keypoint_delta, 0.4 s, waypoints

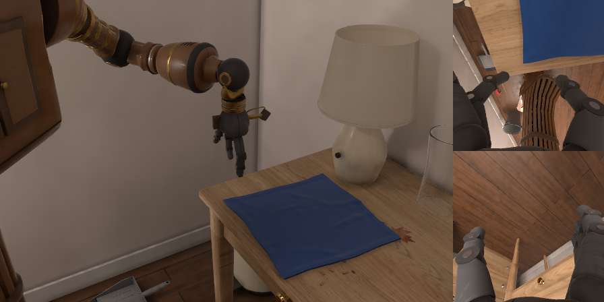R 1 645 276, 0 100 0, 27 0 96, 126, tips 0 -75 145, 23 74 147, 0 74 147, -23 74 147. L 12 590 999, 0 100 0, 27 0 -96, 68, tips 0 50 145, 23 -103 129, 0 -36 147, -23 -103 129. Camera 722, -1 49 87, 100 1 0

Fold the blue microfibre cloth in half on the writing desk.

R500500500 L496513486502501526497501472t500485500i500500500m500512500r500500500
